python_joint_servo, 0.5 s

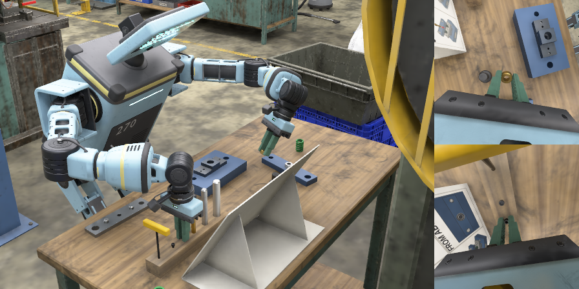R joints 123 49 -96 83 -87 87 -53, 580 -338 56, 0 0 -100, -100 6 0, 9. L joints 119 27 -83 70 115 -90 -76, 575 109 119, -24 -41 -88, -87 50 0, 22. Torso joints 381. Base. Camera 1330 -1248 940, -51 73 -46, 82 57 -1
right.servo_j([2.149, 0.860, -1.675, 1.457, -1.519, 1.527, -0.921])
right.gripper.move(0.009)
left.servo_j([2.085, 0.476, -1.453, 1.219, 2.015, -1.572, -1.323])
left.gripper.move(0.022)
torso.move(0.381)
base.move(0.000, 0.000, 0.000)

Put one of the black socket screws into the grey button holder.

right.servo_j([2.198, 0.858, -1.701, 1.455, -1.489, 1.540, -0.923])
right.gripper.move(0.000)
left.servo_j([2.087, 0.477, -1.452, 1.220, 2.016, -1.574, -1.322])
left.gripper.move(0.000)
torso.move(0.380)
